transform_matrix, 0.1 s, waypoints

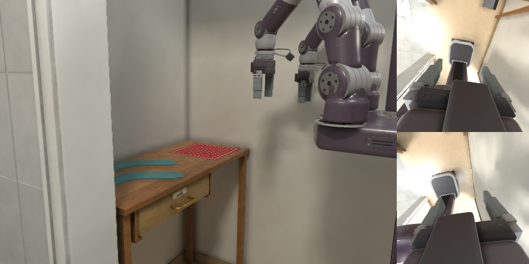R 293 -337 1089, 0 0 -100, -1 -100 0, 94. L 351 20 1128, 0 0 -100, -1 -100 0, 94. Base. Camera -79 1127 1203, 53 -83 -18, -84 -54 0
right matrix: 1.000 -0.007 -0.001 0.293 -0.007 -1.000 0.001 -0.337 -0.001 -0.001 -1.000 1.089; gripper: 0.094
left matrix: 1.000 -0.007 0.002 0.351 -0.007 -1.000 0.000 0.020 0.002 0.000 -1.000 1.128; gripper: 0.094
base: 0.000 0.000 0.000

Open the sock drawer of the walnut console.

right matrix: 0.997 -0.079 -0.002 0.298 -0.079 -0.997 0.002 -0.328 -0.002 -0.002 -1.000 1.081; gripper: 0.091
left matrix: 0.996 -0.079 0.027 0.358 -0.079 -0.997 -0.010 0.028 0.028 0.008 -1.000 1.113; gripper: 0.089
base: 0.001 0.000 0.000
